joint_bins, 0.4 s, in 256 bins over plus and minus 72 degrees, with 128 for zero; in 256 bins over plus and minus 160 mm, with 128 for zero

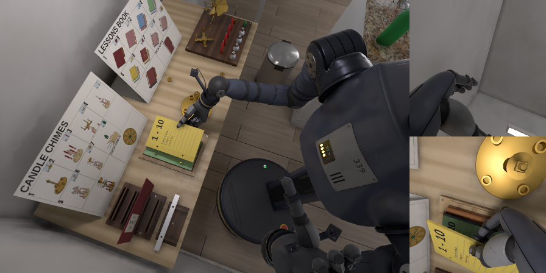R joints -17 13 16 122 32 -76 139, 440 -301 95, 83 46 -32, -20 -30 -93, 0, tips 15 41 124, 18 55 125, 6 53 125, -10 43 56, -22 42 51. L joints 8 7 -24 140 14 25 51, 319 82 620, 16 -70 70, -3 -71 -70, 96, tips 15 12 123, 21 -106 124, 4 -106 125, -13 -107 122, -28 -104 102. Torso joints 792. Camera 462 65 898, -12 -35 -93, -98 20 6

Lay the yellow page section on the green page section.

129 129 122 123 127 135 131 0 128 128 128 127 126 126 128 129 129 128 128 128 128 128 128 128 128 128 128 128 128 128 255 128 128 128 128 128 128 128 128 128 128 128 128 128 128 128 128
